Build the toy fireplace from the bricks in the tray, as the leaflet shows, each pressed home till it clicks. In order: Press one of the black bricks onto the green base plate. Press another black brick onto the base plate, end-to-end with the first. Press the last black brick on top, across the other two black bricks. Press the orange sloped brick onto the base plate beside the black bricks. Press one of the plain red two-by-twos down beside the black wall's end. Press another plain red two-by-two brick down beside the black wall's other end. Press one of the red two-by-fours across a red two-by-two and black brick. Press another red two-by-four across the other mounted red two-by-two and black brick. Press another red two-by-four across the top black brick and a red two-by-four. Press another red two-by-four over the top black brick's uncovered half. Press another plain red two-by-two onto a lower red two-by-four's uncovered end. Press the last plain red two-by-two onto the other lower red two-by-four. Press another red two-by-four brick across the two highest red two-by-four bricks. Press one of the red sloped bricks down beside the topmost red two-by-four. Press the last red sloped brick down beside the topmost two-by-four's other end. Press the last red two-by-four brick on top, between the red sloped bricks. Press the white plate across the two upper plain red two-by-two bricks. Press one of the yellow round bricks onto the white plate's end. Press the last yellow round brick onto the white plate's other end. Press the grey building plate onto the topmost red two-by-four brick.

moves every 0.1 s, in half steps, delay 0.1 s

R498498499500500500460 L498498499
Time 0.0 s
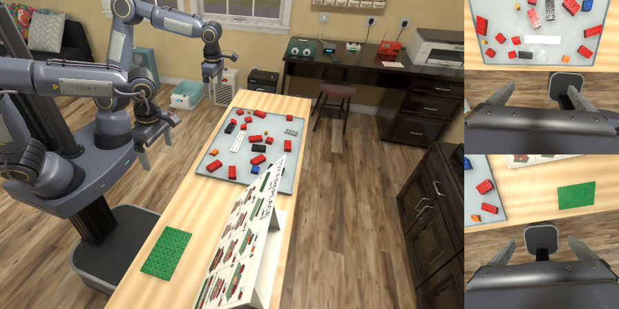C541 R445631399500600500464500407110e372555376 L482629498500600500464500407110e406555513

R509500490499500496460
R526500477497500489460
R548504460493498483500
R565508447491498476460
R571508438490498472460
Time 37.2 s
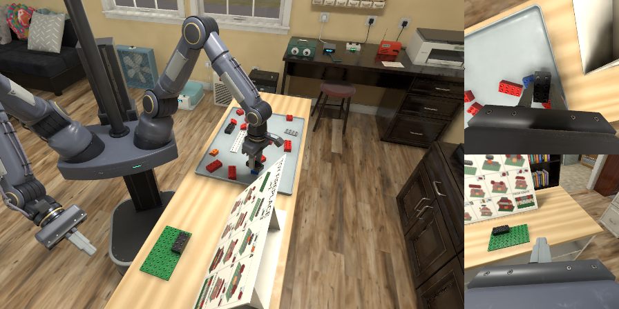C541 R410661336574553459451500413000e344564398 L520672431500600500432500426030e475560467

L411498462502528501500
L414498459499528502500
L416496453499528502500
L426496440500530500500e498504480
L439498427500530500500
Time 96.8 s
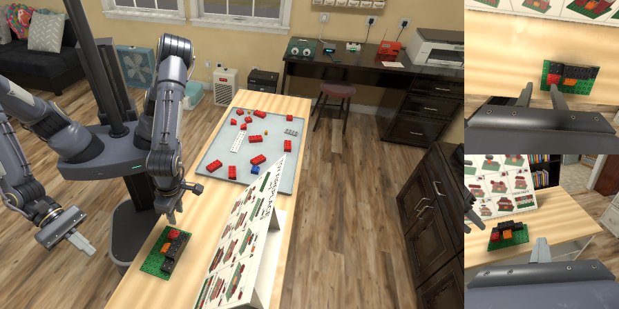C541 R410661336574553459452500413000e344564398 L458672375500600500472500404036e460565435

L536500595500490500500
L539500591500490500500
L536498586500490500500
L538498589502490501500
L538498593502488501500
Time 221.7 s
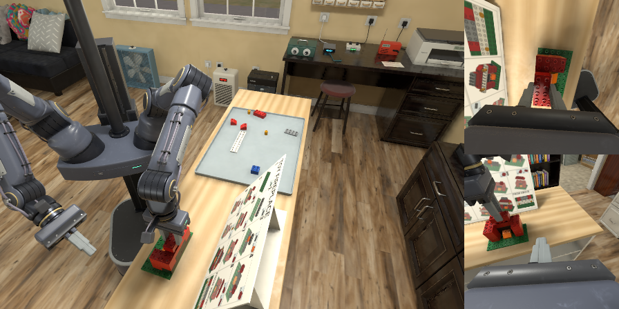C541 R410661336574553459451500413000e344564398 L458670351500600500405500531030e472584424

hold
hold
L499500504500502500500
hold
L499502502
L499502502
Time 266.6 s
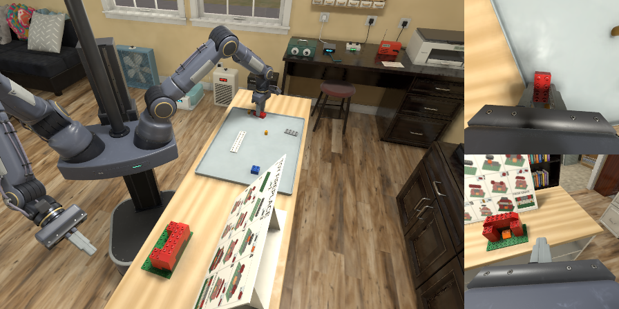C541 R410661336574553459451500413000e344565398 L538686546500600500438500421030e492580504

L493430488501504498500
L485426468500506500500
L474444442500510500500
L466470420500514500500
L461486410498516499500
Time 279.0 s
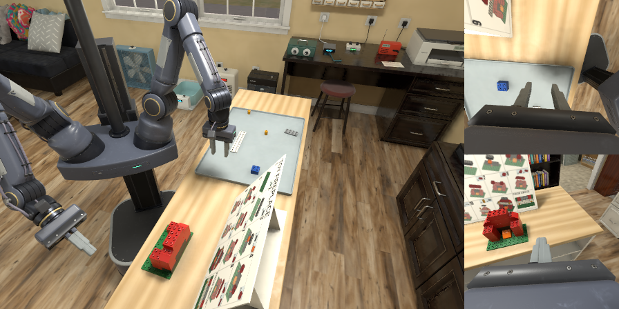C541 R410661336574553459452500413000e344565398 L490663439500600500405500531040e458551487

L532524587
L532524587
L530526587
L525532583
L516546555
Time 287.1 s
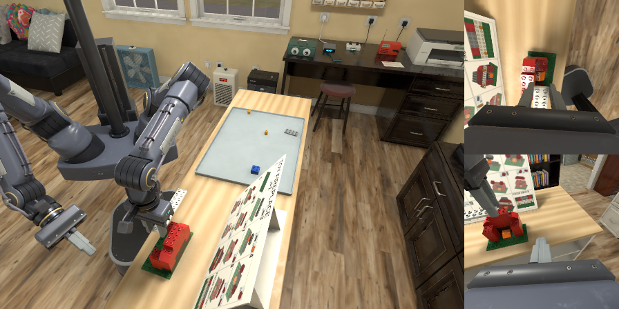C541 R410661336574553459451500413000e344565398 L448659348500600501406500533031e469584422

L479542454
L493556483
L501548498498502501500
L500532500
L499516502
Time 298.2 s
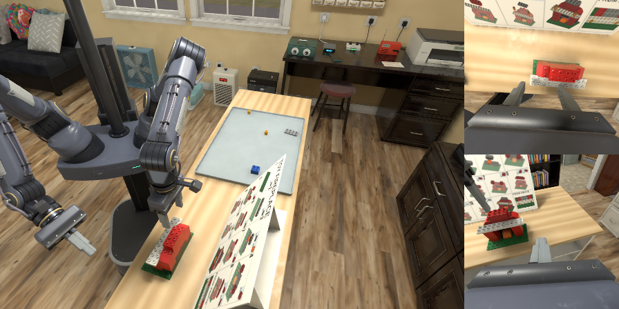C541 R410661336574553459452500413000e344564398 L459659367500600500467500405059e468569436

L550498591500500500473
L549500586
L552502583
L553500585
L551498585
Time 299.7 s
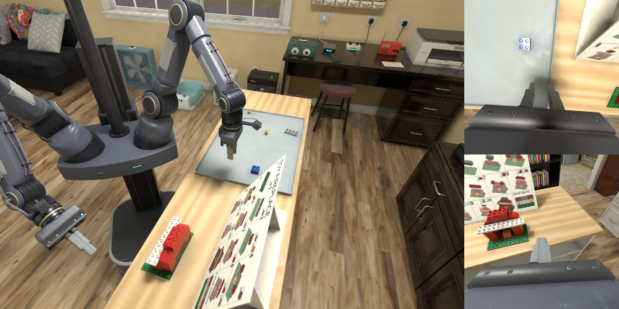C541 R410661336574553459452500413000e344565398 L502662437500600500467500405025e464553483

L551510587
L551508587
L550510589
L547512586
L546512587
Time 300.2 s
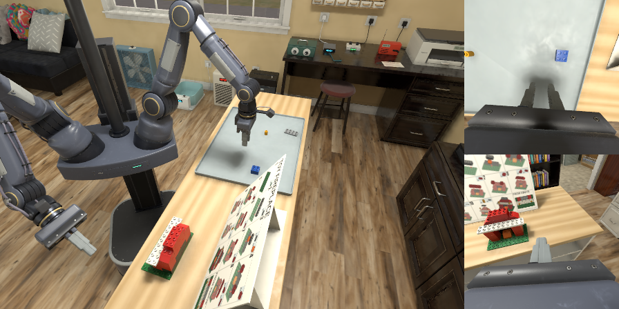C541 R410661336574553459451500413000e344565398 L516665460500600500467500405025e463553485

L548512590
L548512588
L550512589500498500500e535520509
L549510586
L549512586
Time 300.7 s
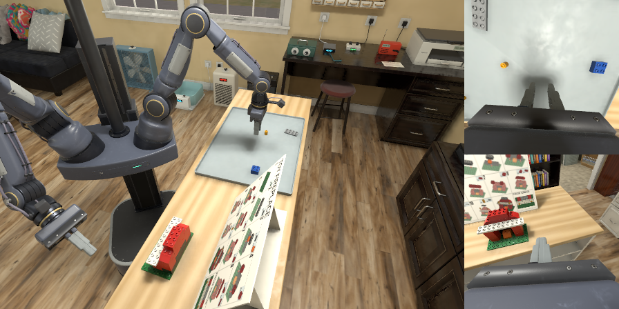C541 R410661336574553459452500413000e344565398 L530669484499600500468499405025e471557485

L548512588
L547516586
L533530562
L519544535
L507540512
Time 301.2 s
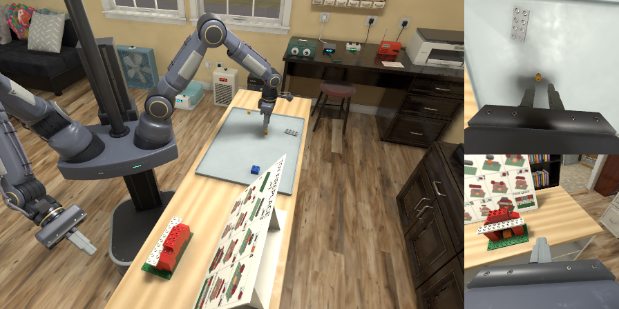C541 R410661336574553459452500413000e344565398 L541676504499600500468499405025e482566489

L499528504
L496514501
hold
hold
hold
hold
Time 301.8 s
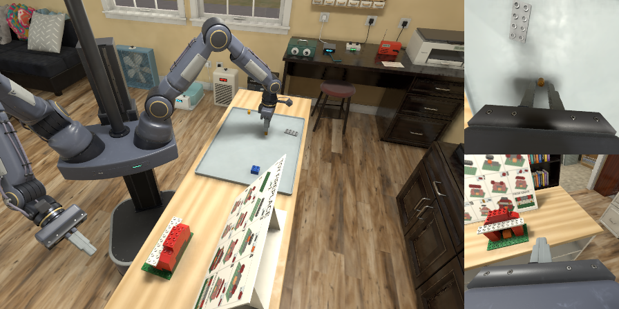C541 R410661336574553459451500413000e344565398 L542681505500600500468500405025e486569490

hold
hold
L498498499
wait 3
L499506504
L501514504500502500500
L501520504
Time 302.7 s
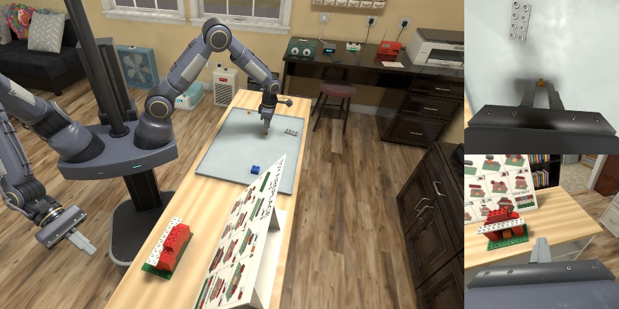C541 R410661336574553459451500413000e344565398 L542682505500600500468500405025e487570490

L499522504
L498518501
L496512501
hold
L498500501
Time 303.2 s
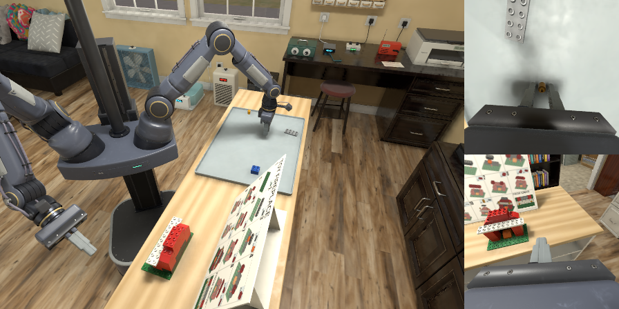C541 R410661336574553459451500413000e344565398 L542687505500600500467500405025e489572490

hold
hold
L498498499501500498475
hold
hold
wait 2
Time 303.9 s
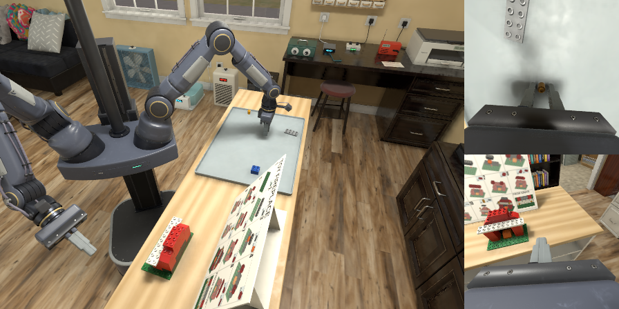C541 R410661336574553459451500413000e344565398 L542687505500600500467500405023e489572490

hold
hold
hold
L498476501
L498450499
L491428489
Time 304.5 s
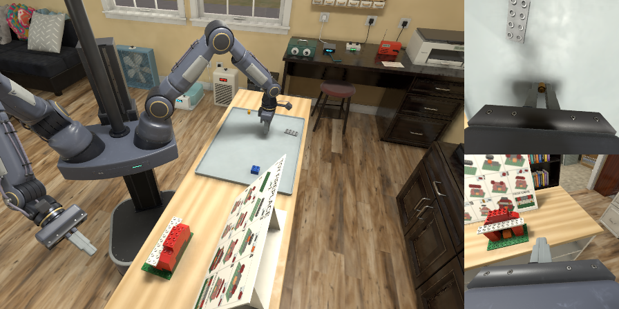C541 R410661336574553459451500413000e344565398 L542684505500600500467500405014e488571490

L479424473
L464444447
L451468426
L449484420
L450488418
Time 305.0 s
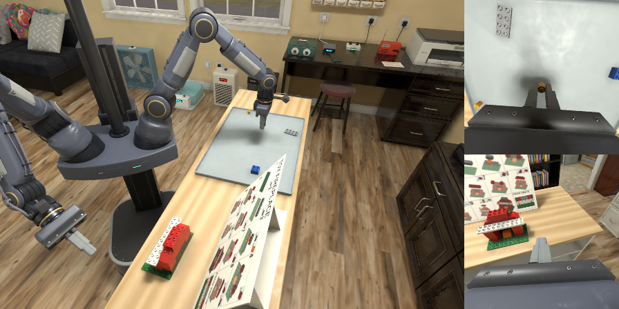C541 R410661336574553459451500413000e344565398 L534670492501600501467501405014e476561487

L449486420
L447482419
L446482416
L446484416
L446486416
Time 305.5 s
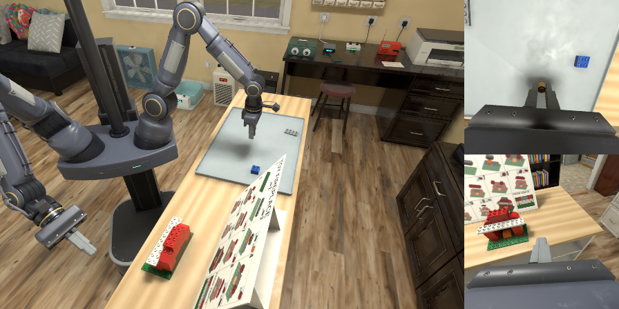C541 R410661336574553459451500413000e344565398 L521666468501600500467501405014e466555485

L448486417
L450484418
L452484418
L449484415
L444484416
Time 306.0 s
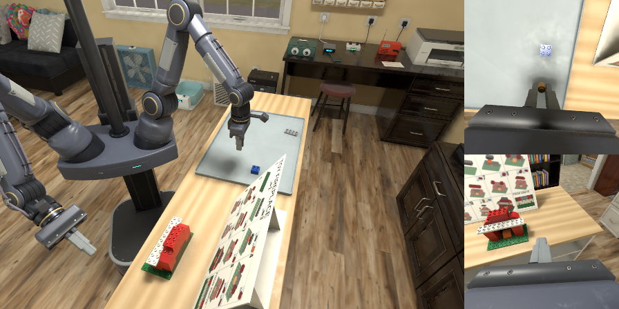C541 R410661336574553459451500413000e344565398 L507662445501600501467501405014e462553485

L445484414
L449486413
L447488413
L445490414
L444492416e526514464
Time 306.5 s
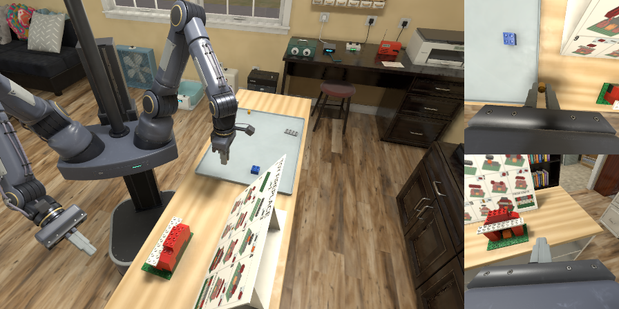C541 R410661336574553459451500413000e344565398 L493659421501600501467501405014e465554480

L445496420
L445496420
L446496416
L449496415
L449496413
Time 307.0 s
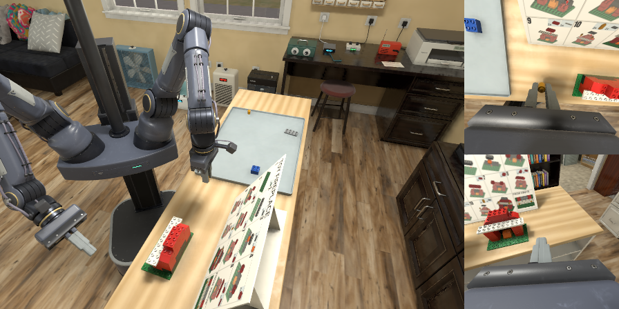C541 R410661336574553459451500413000e344565398 L479658399500600501467501405014e471558467

L447494415
L446496416
L447496415
L447494415
L449494415
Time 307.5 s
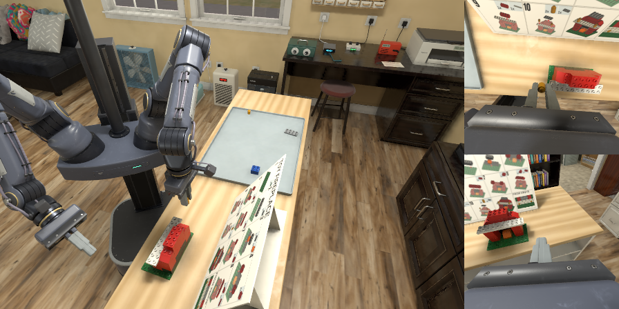C541 R410661336574553459451500413000e344565398 L465657374500600501468501405014e471565447

L448496417
L446496416e479540426
L446498416
L448502417
L453510423
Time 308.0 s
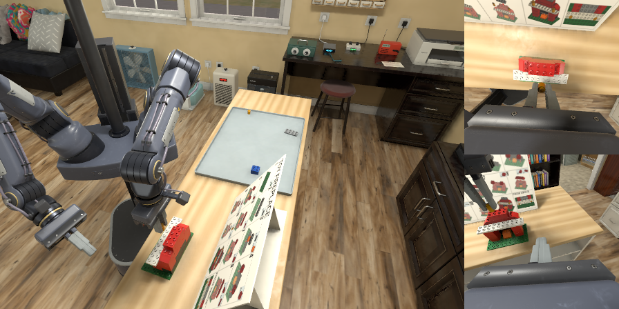C541 R410661336574553459451500413000e344564398 L450657351500600501467501405014e465575427

L470532449
L488554478
L499550496498500501500
L501534502
L501516504
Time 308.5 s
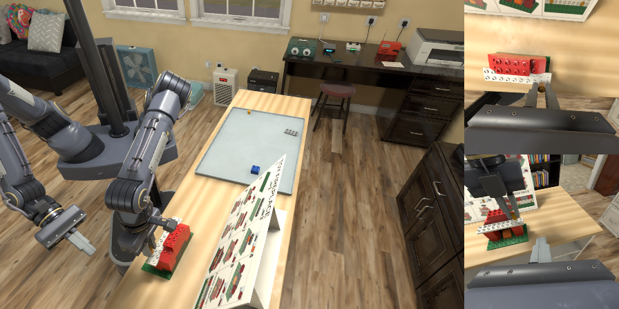C541 R410661336574553459451500413000e344564398 L445667341500600500467500405014e459584415

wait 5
L499498504
hold
hold
hold
L499502502
L499504504
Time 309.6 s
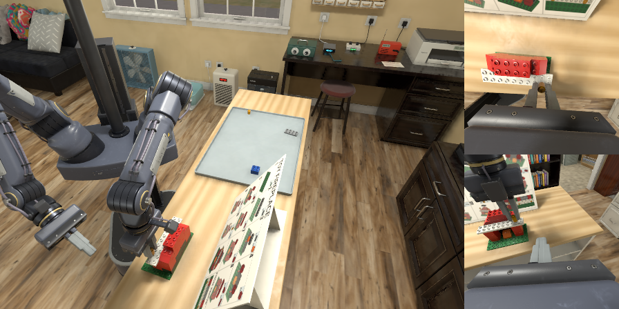C541 R410661336574553459451500413000e344564398 L445668341500600500467500405014e459585415

L499506504
L499504504
hold
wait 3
L498500501
hold
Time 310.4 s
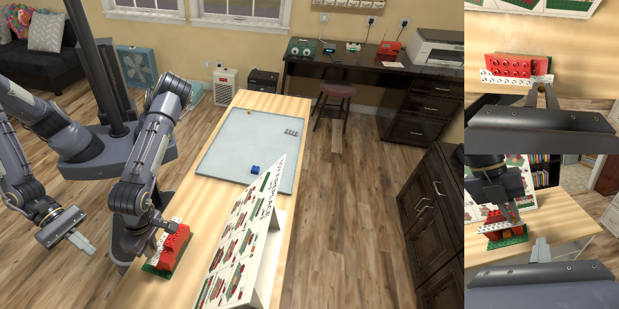C541 R410661336574553459451500413000e344564398 L445670342500600500467500405014e459585415

L499502502
L499502502
L499504502
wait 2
L499500502
L500498500
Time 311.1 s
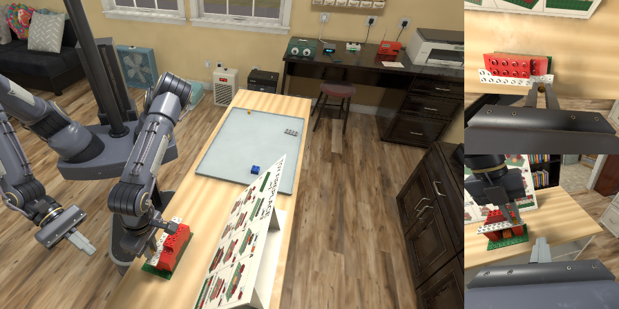C541 R410661336574553459451500413000e344564398 L445670342500600500468500405014e459585415

hold
L501498502
L501500502
hold
L499504502
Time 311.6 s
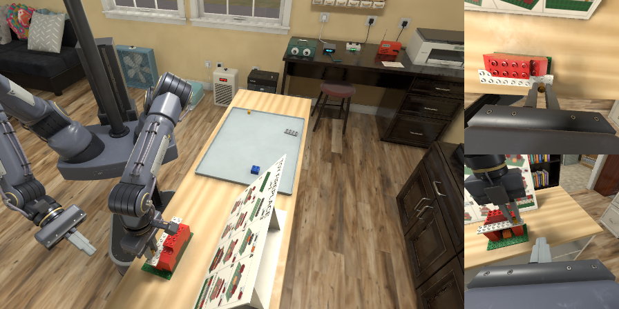C541 R410661336574553459451500413000e344564398 L445670342500600500467500405014e459585414

L499506502
hold
hold
hold
L501504502
L501506502
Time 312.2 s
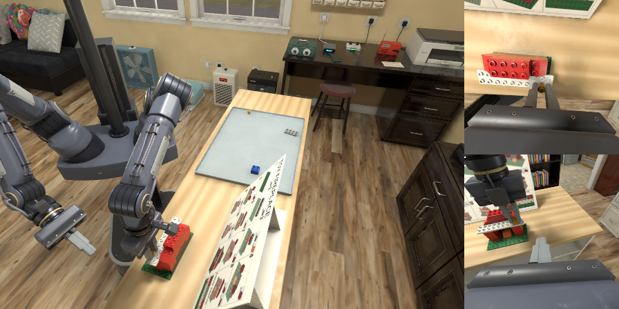C541 R410661336574553459451500413000e344564398 L445671342500600500467500405014e459586414

L501506504
L501506504
L501508504
L501510504
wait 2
L501508504
L501504504
L501502504
L501498504
L501496504
L499494502
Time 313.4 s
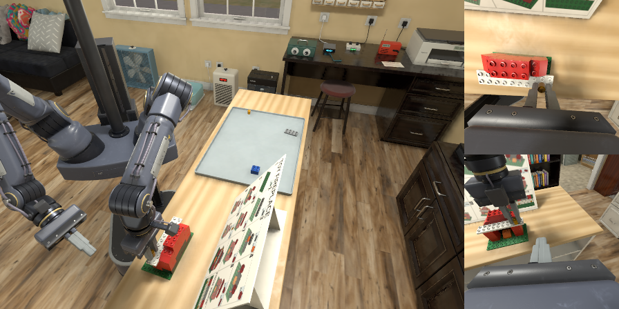C541 R410661336574553459451500413000e344564398 L445671342500600500467500405014e459586414

hold
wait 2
L499498502
L499500502
hold
hold
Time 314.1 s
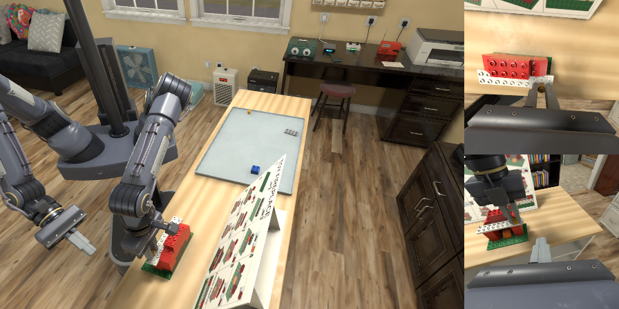C541 R410661336574553459451500413000e344564398 L445671342500600500467500405014e459585414

hold
L499498502500500500515
L499498502500500500510
hold
hold
hold
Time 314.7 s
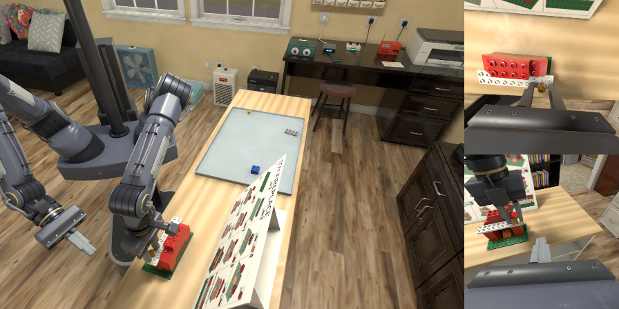C541 R410661336574553459451500413000e344564398 L445671342500600500467500405029e459586414

hold
hold
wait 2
L499476502
L502454507
L508446528
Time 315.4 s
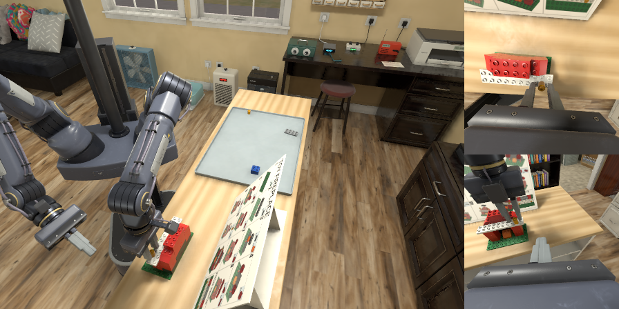C541 R410661336574553459451500413000e344564398 L445667342500600500467500405024e459585415

L517452553e526460546
L526470573
L532490585
L534498592
L534498594
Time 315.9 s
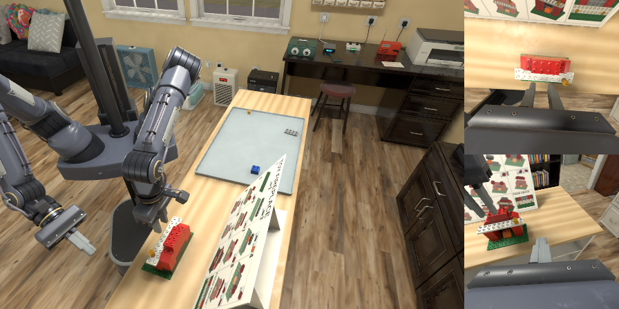C541 R410661336574553459452500413000e344564398 L451660359500600500467500405024e465573429

L534498594
L535496597
L532496594
L529498595
L530498593
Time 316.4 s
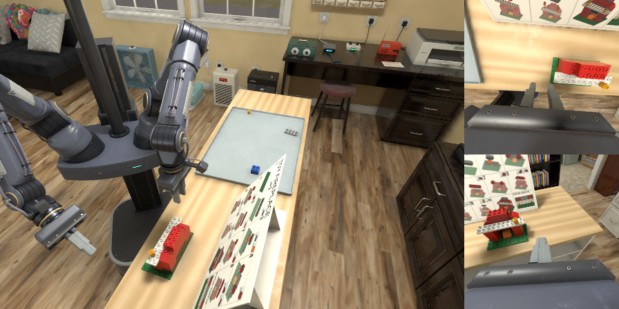C541 R410661336574553459452500413000e344564398 L461659384500600500467500405024e470562450

L532498594
L533500596
L532502594
L532500594
L534498594
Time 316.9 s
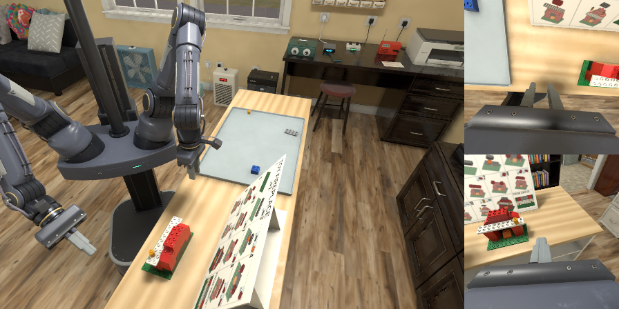C541 R410661336574553459452500413000e344564398 L470660410500600500467500405024e467555471

L533500592
L533502592
L533504590
L535506590
L534506592
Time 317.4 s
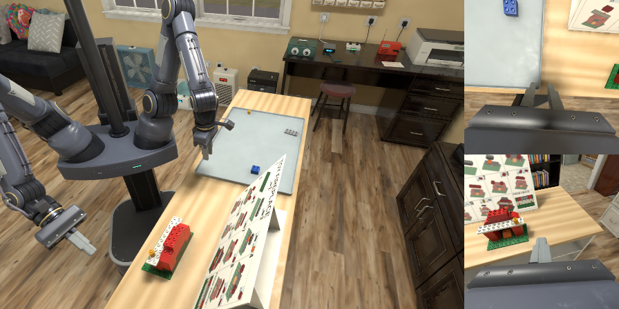C541 R410661336574553459452500413000e344565398 L479661435500600500467500405024e456551488

L534506594
L534506592
L534508592
L536508595
L534508594
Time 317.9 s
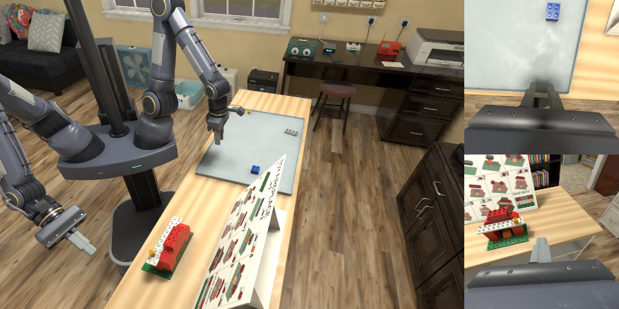C541 R410661336574553459452500413000e344565398 L489663460499600500467499405024e447549495

L534508594
L533508592
L534506592
L536506593
L536508593
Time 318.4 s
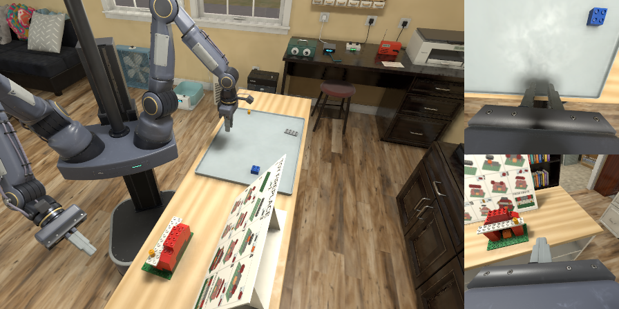C541 R410661336574553459452500413000e344565398 L498665485500600499468499405024e446549494

L534508594
L532506594
L531506595501498498500
L532508594
L533510592
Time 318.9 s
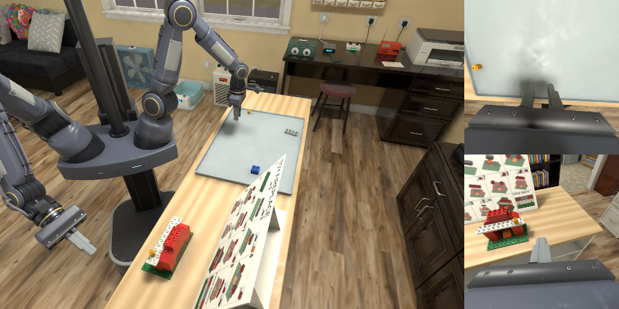C541 R410661336574553459452500413000e344565398 L508667510500600500469500405024e458551487

L533510590e573536493
L533510592e571542507
L532510594
L531508595
L530508593
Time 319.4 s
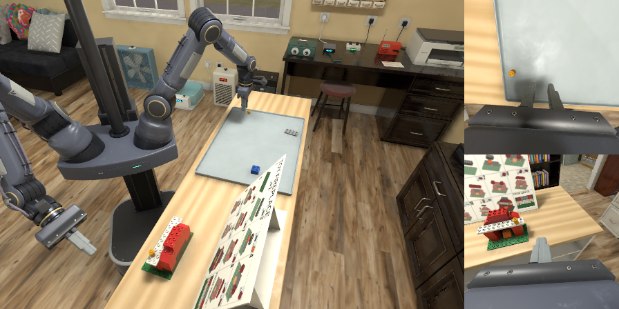C541 R410661336574553459451500413000e344565398 L517670535500600500468500405024e478562486

L527512584
L519528562
L510542541
L505540516
L500530506
